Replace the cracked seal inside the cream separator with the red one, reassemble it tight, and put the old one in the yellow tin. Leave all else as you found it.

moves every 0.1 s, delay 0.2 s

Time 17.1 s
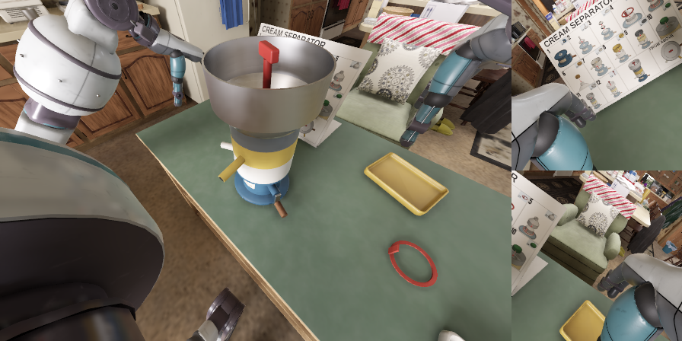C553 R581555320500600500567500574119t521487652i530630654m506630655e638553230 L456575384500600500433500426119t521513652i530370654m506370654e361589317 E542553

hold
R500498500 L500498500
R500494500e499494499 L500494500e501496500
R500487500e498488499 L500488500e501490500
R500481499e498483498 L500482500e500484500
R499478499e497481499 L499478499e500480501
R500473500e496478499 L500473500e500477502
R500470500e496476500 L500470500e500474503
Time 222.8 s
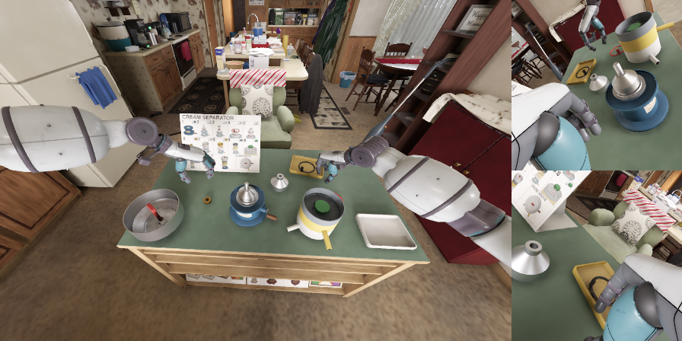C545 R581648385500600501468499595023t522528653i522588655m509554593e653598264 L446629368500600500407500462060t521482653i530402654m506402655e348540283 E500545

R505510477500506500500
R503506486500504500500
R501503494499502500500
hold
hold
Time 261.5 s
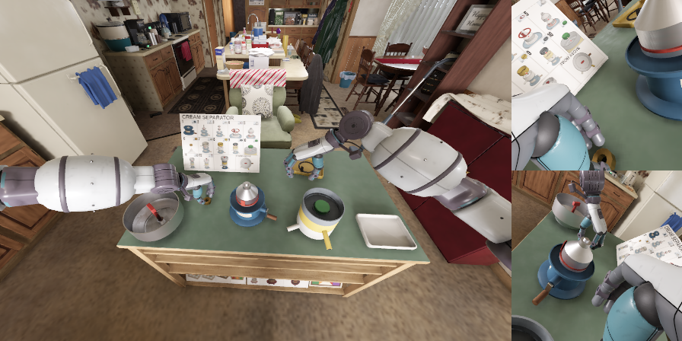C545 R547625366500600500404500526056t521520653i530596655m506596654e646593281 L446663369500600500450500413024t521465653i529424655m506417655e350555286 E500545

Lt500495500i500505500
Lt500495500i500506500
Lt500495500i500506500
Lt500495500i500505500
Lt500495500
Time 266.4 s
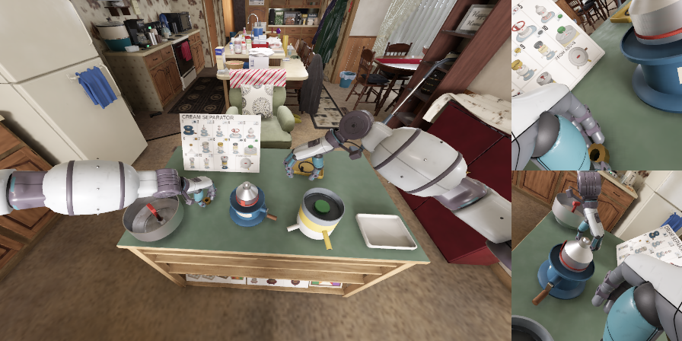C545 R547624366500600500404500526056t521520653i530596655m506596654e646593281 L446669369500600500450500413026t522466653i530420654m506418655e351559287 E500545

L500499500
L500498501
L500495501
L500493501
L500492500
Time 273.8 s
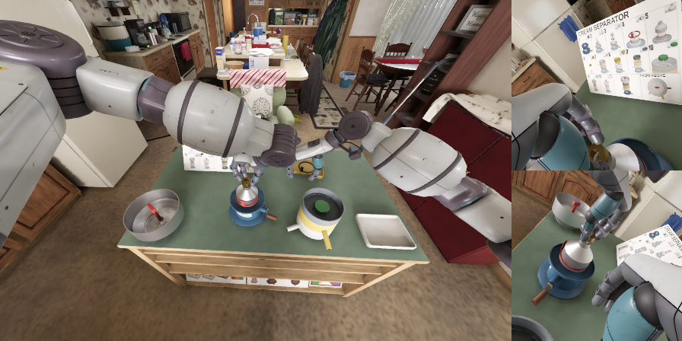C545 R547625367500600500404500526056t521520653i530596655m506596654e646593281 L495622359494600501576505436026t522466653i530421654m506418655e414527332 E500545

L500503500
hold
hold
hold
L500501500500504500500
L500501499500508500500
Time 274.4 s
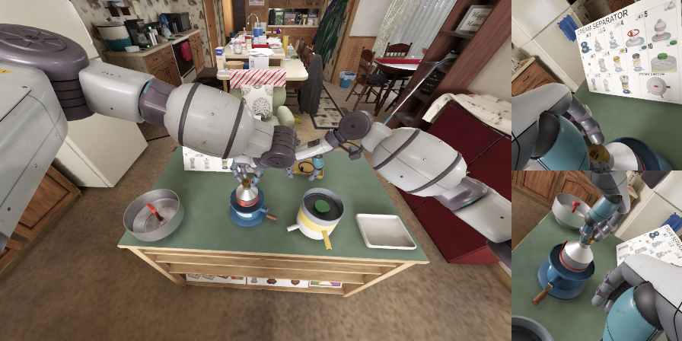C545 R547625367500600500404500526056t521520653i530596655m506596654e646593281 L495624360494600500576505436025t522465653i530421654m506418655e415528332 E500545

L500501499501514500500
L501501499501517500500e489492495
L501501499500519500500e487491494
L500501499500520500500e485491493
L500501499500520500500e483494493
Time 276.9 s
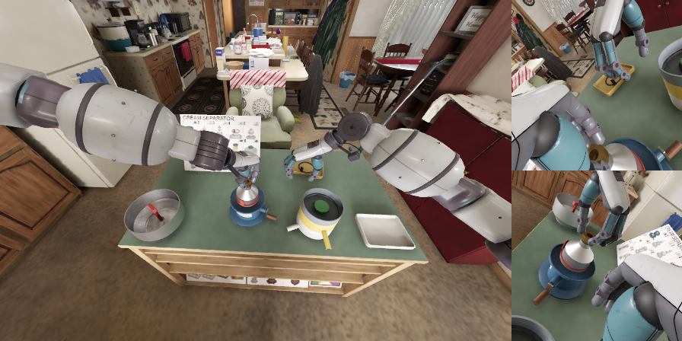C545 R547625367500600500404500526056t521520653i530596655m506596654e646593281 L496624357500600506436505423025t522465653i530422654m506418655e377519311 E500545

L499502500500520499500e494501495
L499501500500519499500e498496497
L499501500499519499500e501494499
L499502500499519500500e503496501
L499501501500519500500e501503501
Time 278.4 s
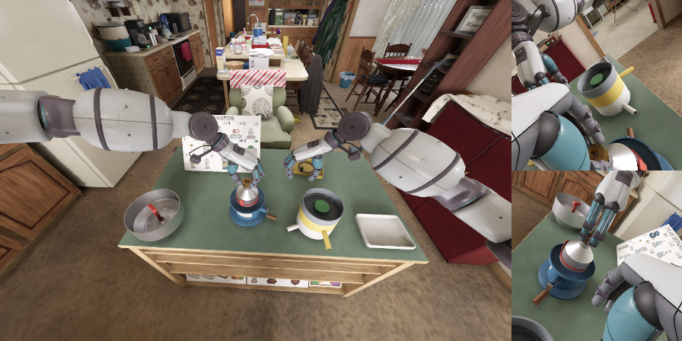C545 R547626367500600500403500526056t521520653i530596655m506596654e646593281 L494624357505600503401505511025t523465653i530422654m506418654e372536311 E500545

L500502500499520500500e513511511
L500501500499520500500e514510511
L500501500499520501500e515508512
L500502500499520501500e517508513
L500502500499520501500e518506513
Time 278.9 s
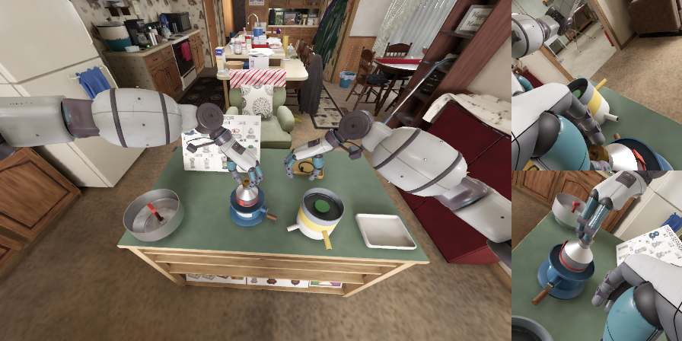C545 R547625367500600500404500526056t521520653i530596655m506596654e646593281 L493624357506600501411505546025t523466653i530422654m506419654e378543316 E500545

L501502500499520500500e519504512
L501502500499520500500
L501501501500520501500
L501501501500520501500
L501501501499520501500e521501513
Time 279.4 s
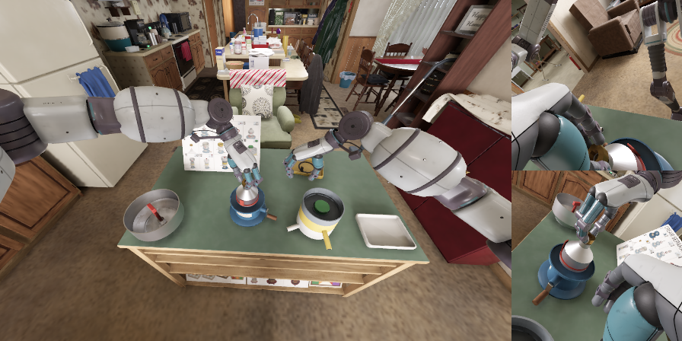C545 R547625367500600500404500526056t521520653i530596655m506596654e646593281 L493624357507600499432505573025t523466653i530422654m506419654e386545321 E500545

L501501501499520501500e522500513
L502501500499520501500t498478494i499511497e522499512
L502501500500520501500e521500511
L501501500500520501500e521500511
L501501500500521501500e521500510
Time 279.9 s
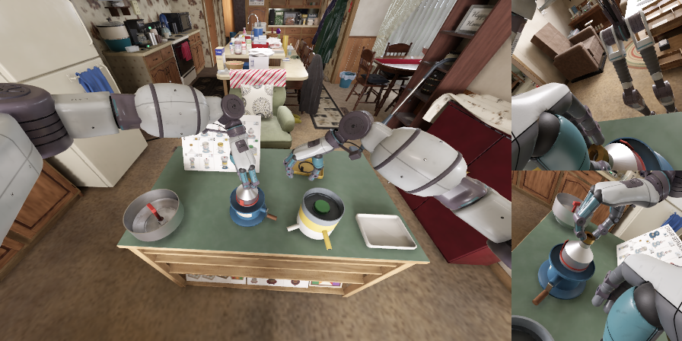C545 R547625367500600500404500526056t521520653i530596655m506596654e646593281 L493624358506600497460505591025t522466653i530422654m506419654e396545326 E500545

L502501501499521501500e522499510
L502501501499520501500e522498509
L502502501500520501500e522492509
L502501501500520501500e521490508
L501501501500520501500e520494507
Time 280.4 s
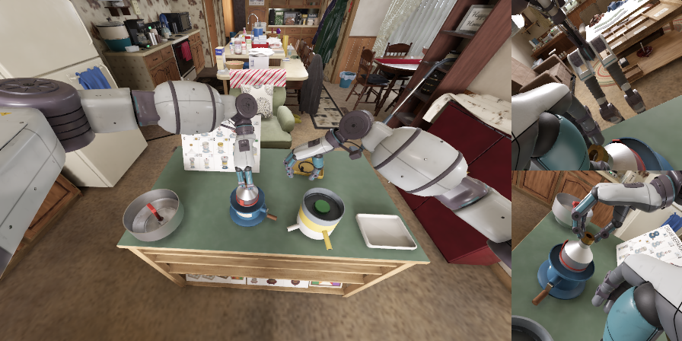C545 R547625366500600500403500526056t521520653i530596655m506596654e646593281 L492624358504600495493505600025t522466653i530423654m506418654e405544330 E500545

L502501501500520501500e518497506
L502501500500519501500e517497506
L502501499499516501500e514498505
L501501499500512501500
L501501499500507501500
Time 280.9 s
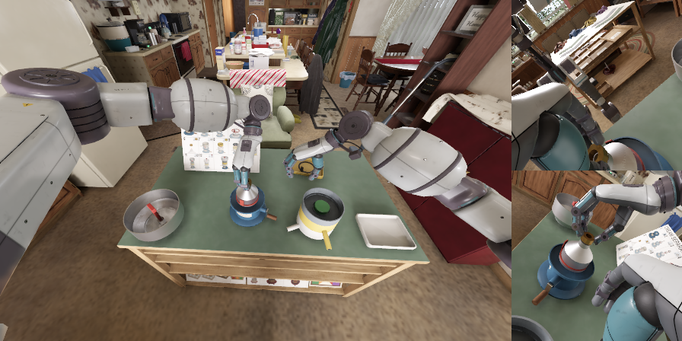C545 R547625366500600500403500526056t521520653i530596655m506596654e646593281 L493623359502600495526504596025t522466653i530423654m506418654e413541333 E500545

hold
hold
hold
Lt499489497i500505498m500505498
Lt501500500i500501500m500501500
Lt500501500i500499500m500499500
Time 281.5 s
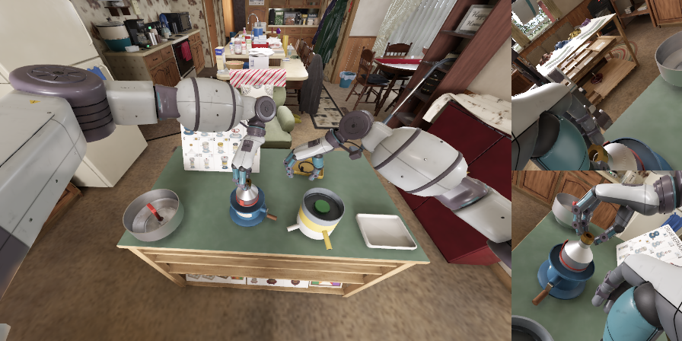C545 R547625366500600500404500526056t521520653i530596655m506596654e646593281 L493624359501600495534505594027t522467653i530422654m506418654e414541333 E500545

hold
Lt499500500i500499500m500499500
L501501499t500501500i500499500m500499500
Lt499504500i500494500m500495500
Lt499509500i500487500m500491500
Lt499513500i500484500m500489500
Lt500510500m500491500
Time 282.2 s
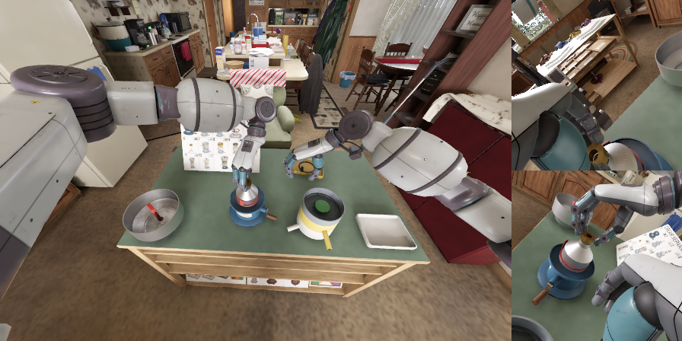C545 R547624366500600500404500526056t521520653i530596655m506596654e646593281 L493624358501600494534505594034t522471653i530418654m506414654e414541333 E500545

Lt500505500i500495500m500495500
Lt501500500
Lt500499500
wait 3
L502502499503495501500
L503504498505488501500
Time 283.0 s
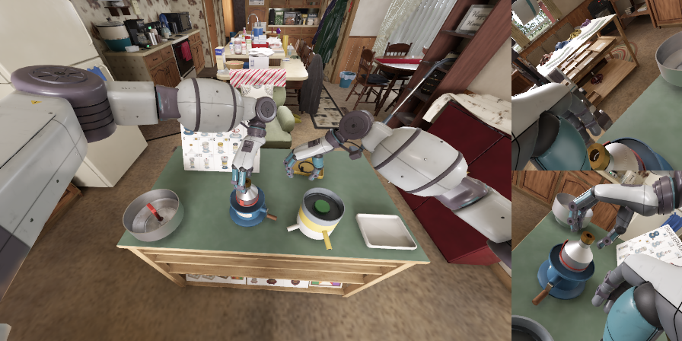C545 R547624366500600500404500526056t521520653i530596655m506596654e646593281 L493624358501600494534505594056t521480653i530404654m506403654e414541333 E500545

L502503497505482501500
L500501498502477500500e483500494
L499500499500468500500e476500491
L499500500500459500500e468502487
L499501499500453499500e460504483
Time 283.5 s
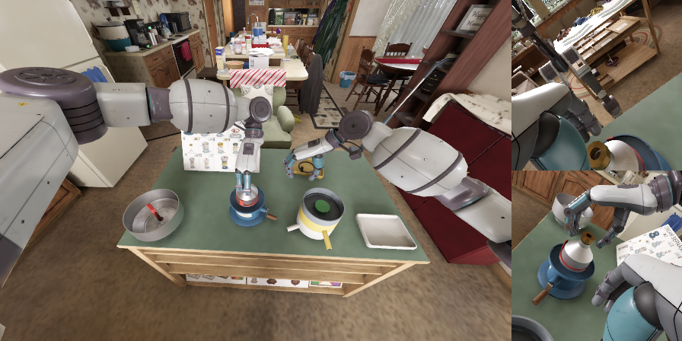C545 R547625367500600500404500526056t521520653i530596655m506596654e646593281 L494625358500600500501500600056t521480653i530404654m506403654e408541331 E500545

L499500500500452499500e457501480
L499500499500452498500e456499478
L500499499500453498500e457496476
L501498499500453498500e459492474
L501499499500453498500e463487475
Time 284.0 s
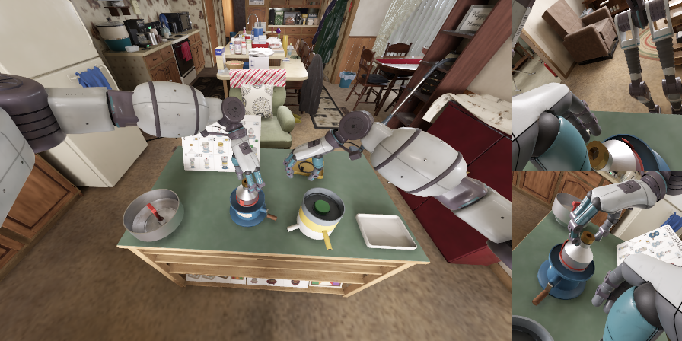C545 R547625366500600500404500526056t521520653i530596655m506596654e646593281 L494625357499600500428499569056t521480653i530404654m506403654e388540322 E500545

L500500499501454498500e468481476
L500501499501456498500e476474479
L500497500501463498500e486468484
L500499499500469499500
L501502499500474500500
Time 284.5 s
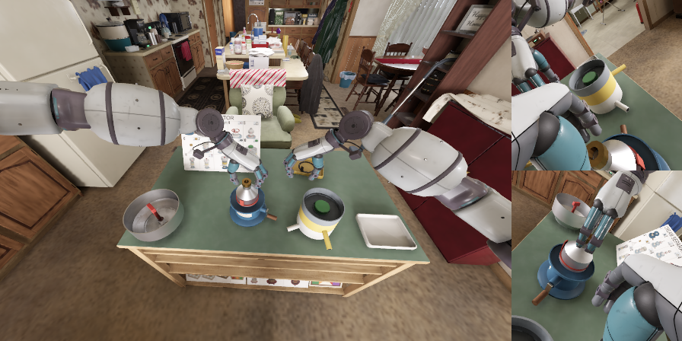C545 R547625367500600500404500526056t521520653i530596655m506596654e646593281 L494625358500600500400500501056t521480653i530404654m506403654e376529312 E500545

L501499501501476500500e514452498
L501499500501478500500e519452499
L500499499501480500500e514466499
L500500499500482500500e502492499
L500501500500482500500e489515498
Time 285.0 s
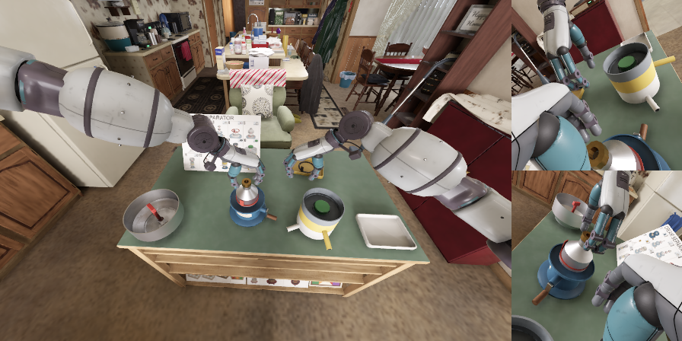C545 R547625367500600500403500526056t521520653i530596655m506596654e645593281 L494625357500600500408500460056t521480653i530404654m506403654e381510311 E500545

Re500504502 L500502500500482500500e480534497
L500501501501476500500e476550496
L500496502501469500500e482547497
L500499501501463500500e495538504
L501501501501459500500e509526512
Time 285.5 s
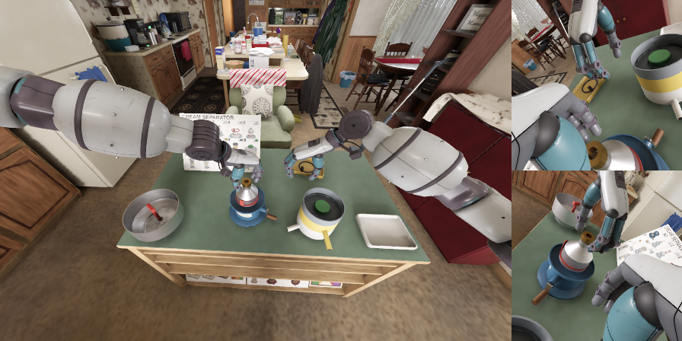C545 R547624366500600500404500526056t521520653i530596655m506596654e646593281 L495625357500600499426499433056t521480653i530404654m506403654e376521310 E500545

L502502501501455500500e522519520
L502501501501453501500e532512526
L501501501500453501500e540510529
L501501500500453502500e545509530
L500500500500453502500e549503529
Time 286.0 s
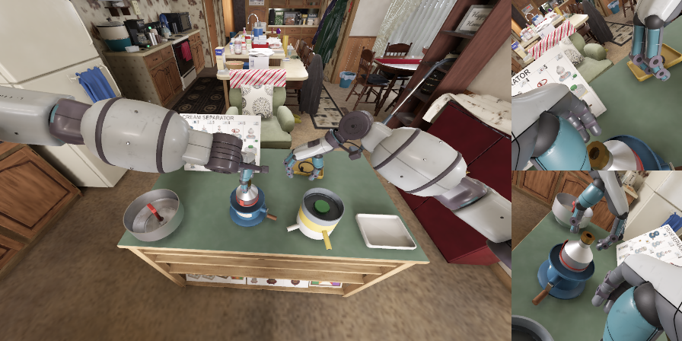C545 R547625366500600500403500526056t521520653i530596655m506596654e646593281 L495625358502600500499500400056t521480653i530404654m506403654e384535318 E500545

L500501500500453502500e551501527
L500502500499456502500e546506522
L500500500499464503500e536507516
L500501500499474502500e528499511
L499502499499486502500e517496507
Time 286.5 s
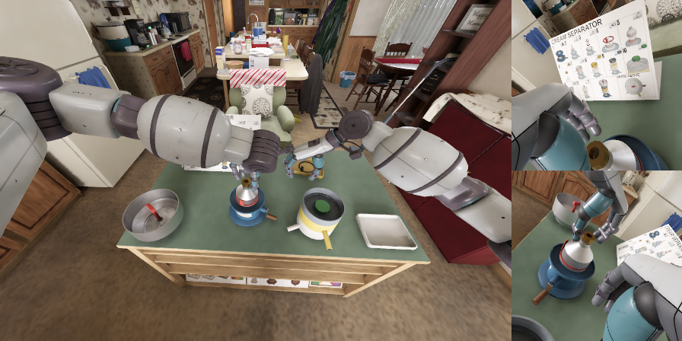C545 R547624367500600500404500526056t521520653i530596655m506596654e645593281 L494624359502600501568500427056t521480653i530404654m506403654e403538329 E500545

Le508496503
hold
hold
hold
hold
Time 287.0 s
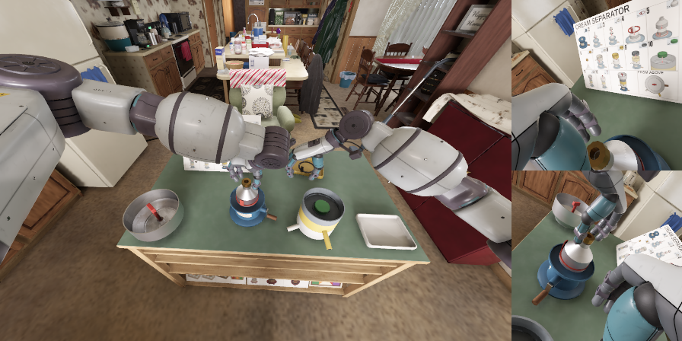C545 R547624366500600500404500526056t521520653i530596655m506596654e646593281 L494625359500600500577500436056t521480653i530404654m506403654e408537331 E500545

Lt500497500i500502500m500502500
Lt500495500i500505500m500505500
Lt500495500
Lt500496500i500504500m500505500
Lt500496500i500504500m500505500
Lt500496500i500504500m500505500
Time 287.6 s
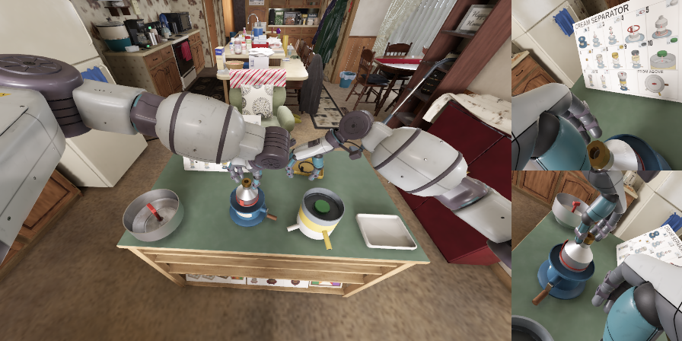C545 R547625366500600500404500526056t521520653i530596655m506596654e646593281 L494625358500600500577500436046t521475653i530409654m506408654e408537331 E500545

Lt500496500i500504500m500505500
Lt500496500i500504500m500505500
Lt500496500i500504500m500505500
Lt500496500i500504500m500505500
Lt500495500i500504500m500505500
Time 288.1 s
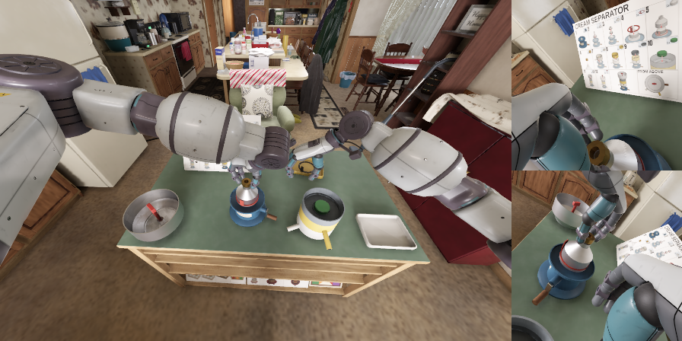C545 R547625366500600500404500526056t521520653i530596655m506596654e646593281 L494625358500600500577500436035t522470653i530414654m506416654e408537331 E500545

Lt499500500i500504500m500505500
Lt500497499i500501500m500501499
Lt501483496i500509498m500505498
Lt503469490i500516494m501508496
Lt503464487i499521492m501511495
L500500500m501511495
Lt503465488i499522493m500513496
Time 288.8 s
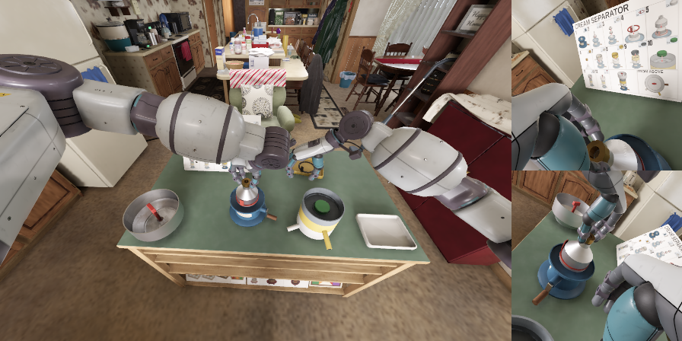C545 R547625366500600500404500526056t521520653i530596655m506596654e646593281 L494625358500600500577500436026t522466653i530419654m506420654e408537331 E500545

L500500500500503500500
L500500500500507500500
L500500500500512500500m501512495
L500500500500516500500
L500500500500519500500e486492493
L500500499500520500500e484491492
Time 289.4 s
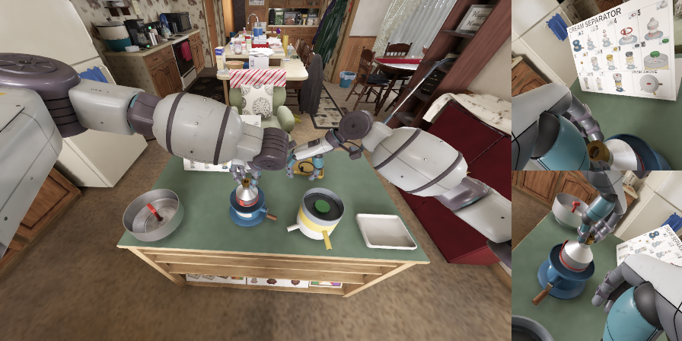C545 R547625366500600500404500526056t521520653i530596655m506596654e646593281 L495625358499600500569500427026t522465653i530419654m505420654e405536330 E500545

L500500499500519499500e483492492
L501501499500519499500e482495491
L500500500500520499500e481495490
L501500500500520500500e481494490
L500501499500519499500e481497490
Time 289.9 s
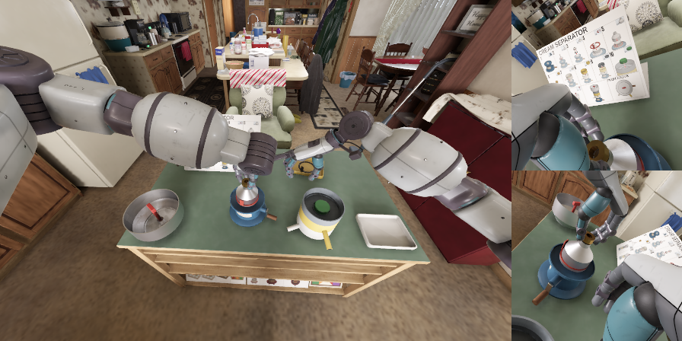C545 R547625367500600500403500526056t521520653i530596655m506596654e646593281 L495625358499600500541501409026t522465653i530419654m505420654e397532326 E500545

L500500499500519499500
L500501499500520499500
L501500500500520500500
L501500500500520499500e482496488
L500500500499519499500
